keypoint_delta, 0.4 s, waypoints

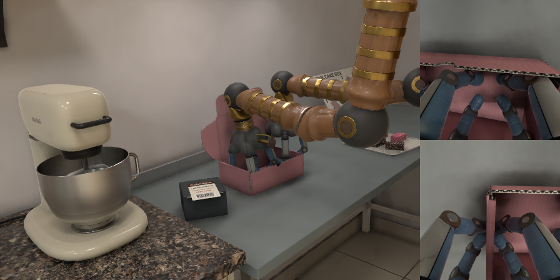R 229 463 1256, 0 100 0, -99 0 15, 12, tips 0 -17 172, 15 2 170, 2 14 170, -15 -3 171. L 113 466 1151, 17 98 11, -14 13 -98, 41, tips 0 30 179, 30 0 179, 0 -30 179, -31 0 179. Base. Camera 1351, -2 27 96, 100 8 0

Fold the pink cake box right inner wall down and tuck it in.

R498502498492499505516499501t500509495i494492498m493492496r515504491 L500506498500502496501499509t500506502i500500500m500500500r495500503 B500500500
